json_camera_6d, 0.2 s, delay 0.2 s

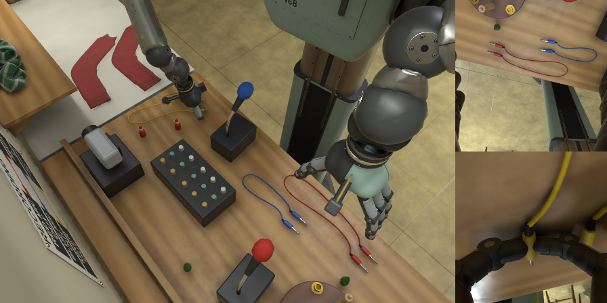R -100 -143 1275, 23 45 86, -29 -82 50, 3, tips 0 -12 128, 23 101 130, 0 9 130, -23 90 139. L 190 78 609, 1 53 85, -78 -53 34, 126, tips 0 76 145, 23 -74 147, 0 -74 147, -23 -74 147. Base. Camera 1004, -1 -53 -85
{"right": {"position": [-0.100, -0.143, 1.275], "rotation": [-0.930, 0.362, 0.060, -0.286, -0.818, 0.499], "gripper": 0.003, "thumb": [0.000, -0.012, 0.128], "index": [0.023, 0.101, 0.130], "middle": [0.000, 0.009, 0.130], "ring": [-0.023, 0.090, 0.139]}, "left": {"position": [0.190, 0.078, 0.609], "rotation": [-0.628, 0.661, -0.410, -0.778, -0.528, 0.341], "gripper": 0.126, "thumb": [0.000, 0.076, 0.145], "index": [0.023, -0.074, 0.147], "middle": [0.000, -0.074, 0.147], "ring": [-0.023, -0.074, 0.147]}, "base": [0.000, 0.000, 0.000]}

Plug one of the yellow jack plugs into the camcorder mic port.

{"right": {"position": [-0.119, -0.169, 1.232], "rotation": [-0.965, 0.174, 0.194, -0.064, -0.881, 0.469], "gripper": 0.000, "thumb": [0.000, -0.002, 0.122], "index": [0.023, 0.092, 0.138], "middle": [0.000, -0.008, 0.119], "ring": [-0.023, 0.087, 0.141]}, "left": {"position": [0.190, 0.078, 0.609], "rotation": [-0.628, 0.660, -0.411, -0.778, -0.528, 0.340], "gripper": 0.126, "thumb": [0.000, 0.076, 0.145], "index": [0.023, -0.074, 0.147], "middle": [0.000, -0.074, 0.147], "ring": [-0.023, -0.074, 0.147]}, "base": [0.000, 0.000, 0.000]}
